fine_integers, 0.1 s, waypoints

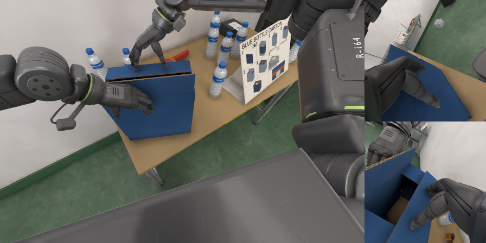R 509 -36 318, -20 5 -98, 21 98 1, 80, tips 12 -7 104, 18 86 105, 2 86 105, -10 86 102, -23 83 88. L 375 47 281, 16 -2 -99, 11 99 0, 80, tips 12 7 104, 18 -86 105, 4 -85 106, -10 -86 102, -22 -85 87. Base. Head -17 60. Camera 117 -19 632, 48 -15 -87, -29 -96 0
50950,-3564,31811,-3027,-29216,-433,8040,1199,-722,10423,1830,8560,10542,178,8596,10479,-1027,8591,10181,-2299,8273,8848,37504,4709,28139,1625,29727,-167,7973,1218,716,10424,1793,-8553,10503,350,-8481,10561,-1020,-8598,10218,-2152,-8517,8689,0,0,0,-2969,10453

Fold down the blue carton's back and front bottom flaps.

54959,-4159,33107,-3150,-29195,-384,7759,1687,-560,10492,1768,8558,10548,336,8527,10553,-1024,8539,10176,-2367,8520,8685,37438,4679,30327,1572,29827,-61,7972,1231,727,10442,1806,-8572,10463,352,-8429,10553,-1035,-8642,10215,-2727,-8457,8699,-26,59,-1,-2945,10447
